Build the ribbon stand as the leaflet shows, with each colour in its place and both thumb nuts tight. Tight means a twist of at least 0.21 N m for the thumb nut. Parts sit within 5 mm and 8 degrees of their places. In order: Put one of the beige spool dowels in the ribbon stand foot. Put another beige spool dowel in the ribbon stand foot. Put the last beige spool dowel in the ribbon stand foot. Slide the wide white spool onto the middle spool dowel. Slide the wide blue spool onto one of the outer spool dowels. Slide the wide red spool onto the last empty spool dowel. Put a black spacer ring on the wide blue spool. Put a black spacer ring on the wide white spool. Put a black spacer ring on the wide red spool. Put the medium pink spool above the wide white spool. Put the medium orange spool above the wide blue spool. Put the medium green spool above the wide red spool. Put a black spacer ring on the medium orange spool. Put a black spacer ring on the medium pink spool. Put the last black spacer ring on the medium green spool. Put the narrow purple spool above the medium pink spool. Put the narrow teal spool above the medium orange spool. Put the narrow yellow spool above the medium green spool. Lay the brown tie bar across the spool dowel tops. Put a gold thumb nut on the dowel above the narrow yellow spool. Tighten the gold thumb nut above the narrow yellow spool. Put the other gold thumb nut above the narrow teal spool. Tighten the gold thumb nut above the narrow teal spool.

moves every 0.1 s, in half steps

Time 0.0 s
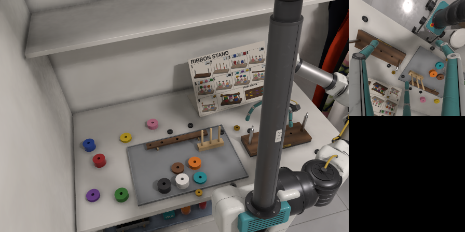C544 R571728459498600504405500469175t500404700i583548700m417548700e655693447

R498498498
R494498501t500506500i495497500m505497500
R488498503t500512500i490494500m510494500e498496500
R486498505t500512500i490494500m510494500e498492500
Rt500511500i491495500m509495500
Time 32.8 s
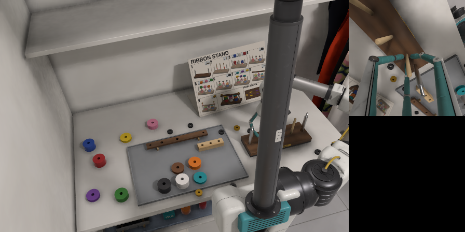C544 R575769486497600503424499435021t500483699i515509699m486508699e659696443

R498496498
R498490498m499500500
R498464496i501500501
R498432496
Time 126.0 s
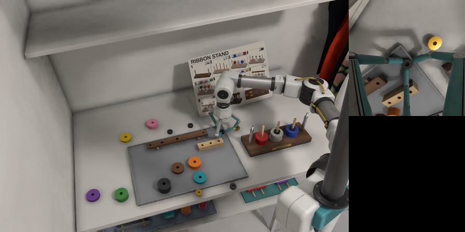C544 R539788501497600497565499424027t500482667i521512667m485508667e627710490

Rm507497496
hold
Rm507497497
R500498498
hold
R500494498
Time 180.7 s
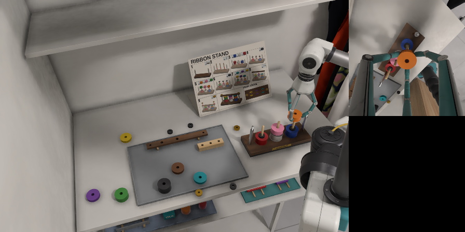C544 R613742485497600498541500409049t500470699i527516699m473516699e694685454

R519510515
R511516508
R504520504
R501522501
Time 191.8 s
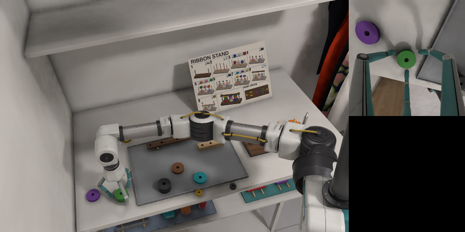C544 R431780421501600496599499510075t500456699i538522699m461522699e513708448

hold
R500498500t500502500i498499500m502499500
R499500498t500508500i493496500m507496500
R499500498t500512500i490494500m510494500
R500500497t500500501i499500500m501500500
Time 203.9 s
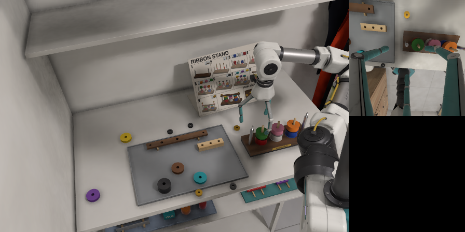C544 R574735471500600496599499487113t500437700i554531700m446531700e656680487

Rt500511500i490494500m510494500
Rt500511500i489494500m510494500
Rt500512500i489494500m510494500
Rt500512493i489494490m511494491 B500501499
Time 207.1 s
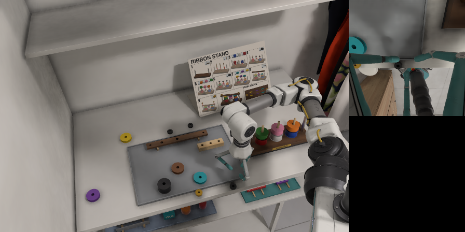C544 R550778435500600496598499479042t500473667i524514667m476513667e618711493

R469550421
R480532446
R488518468
R494508484
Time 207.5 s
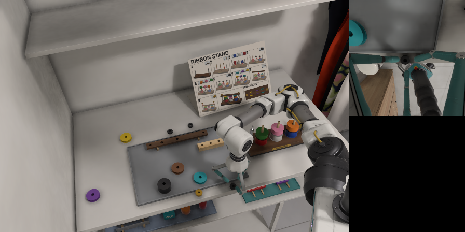C544 R547784426500600496598499479042t500473667i524514667m476513667e606719492

R498502491
hold
R500498494
hold
hold
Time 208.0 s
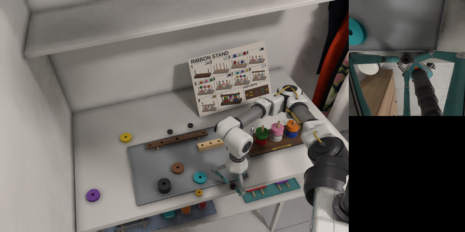C544 R546784425500600496598499479042t500473667i524514667m476513667e605720492

hold
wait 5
R516500494
R530502492
R538510488
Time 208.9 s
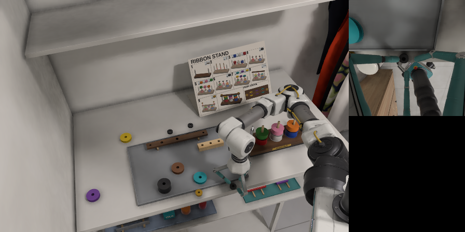C544 R548784425500600496598499479042t500473667i524514667m476513667e606719492

R533514490
R522516492
hold
R505504496
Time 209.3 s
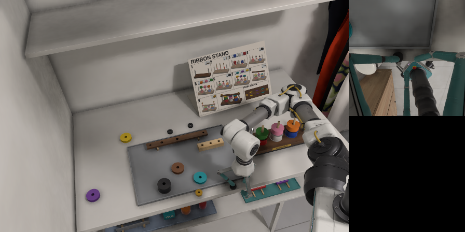C544 R552787424500600496598500479042t500473667i524514667m476513667e610719492

hold
R500500497
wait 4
R500500497
R500504497
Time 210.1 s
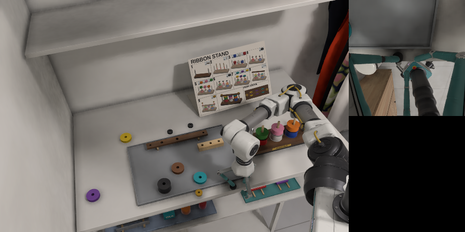C544 R552787424500600496598499479042t500473667i524514667m476513667e610719492

R500506497
R500506497
R500506497
R500508497
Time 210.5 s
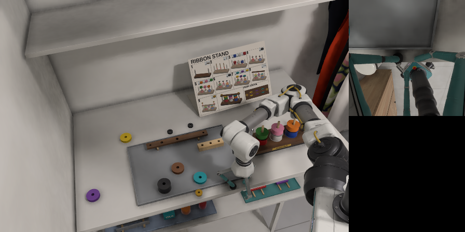C544 R552789424500600496598499479042t500473667i524514667m476513667e610719492

R502508499
R500498497
hold
hold
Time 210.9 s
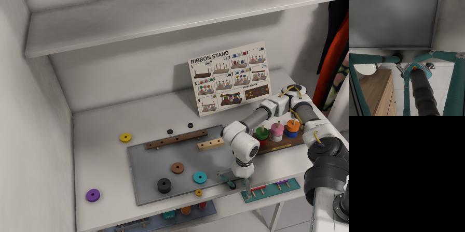C544 R552789424500600496598500479042t500473667i524514667m476513667e610719492

Rt500499501
hold
Rt500499501
Rt500499501
hold
Rt500499501
R503500497
R513500499
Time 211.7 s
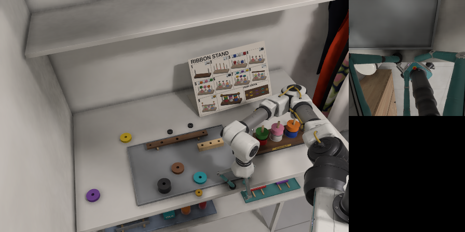C544 R552789424499600496598500479042t500472668i524514667m476513667e610719492

R524500503
R535500507
R541500507t500500501
R542500509
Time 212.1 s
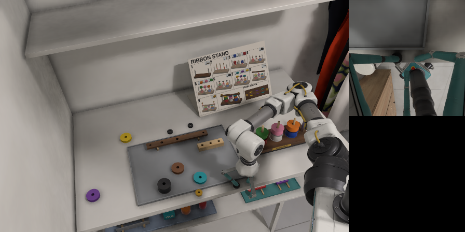C544 R557789425499600496598500479042t500472668i524514667m476513667e615716493

R543500507
R542500509
R543500507
R542500509
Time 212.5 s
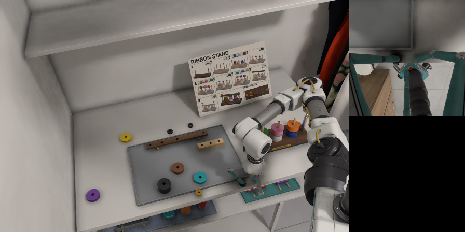C544 R564789427499600496598500479042t500472668i524514667m476513667e624711493

R541500507
R528500505t500501500
hold
hold
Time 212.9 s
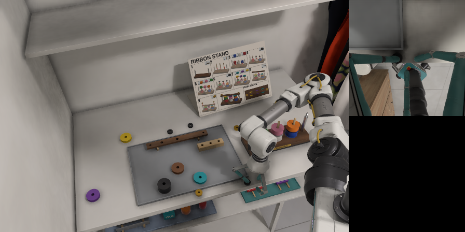C544 R568789428499600496598500479042t500473668i524514667m476513667e630706492

hold
Rt500499500
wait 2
R500492497
R497486497e501480502
R488476489500496500500e485484505
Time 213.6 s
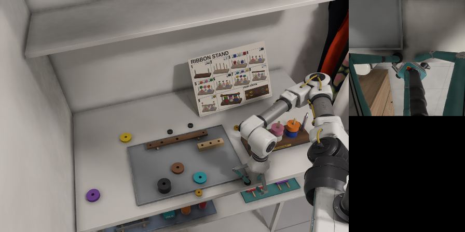C544 R568788428500600496598499479042t500472668i524514667m476513667e630705492

R473468481500492500500e461490510
R462468475500480500500
R457474471500470500500
R455480470500462500500
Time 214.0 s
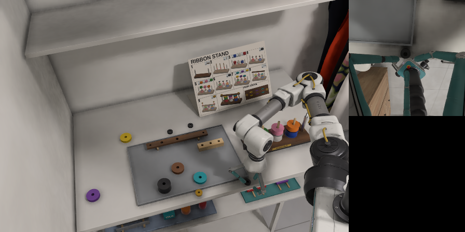C544 R563784426500600496599500488042t500472668i524514667m476513667e621706493

R455482470500458500500
R454482471500456500500
R454482471500458500500
R453482470500470500500
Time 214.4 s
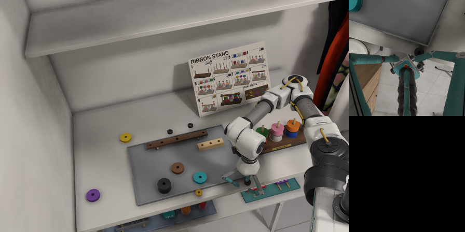C544 R557781422501600496599499512042t500472668i524514667m476513667e607709494

R455482470500482500500
R468486478
hold
R495496494
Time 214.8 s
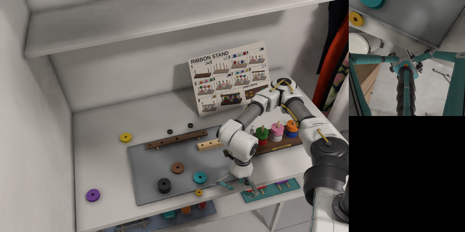C544 R551779419502600496598499520042t500472668i524514667m476513667e597711493

hold
hold
hold
B499498495
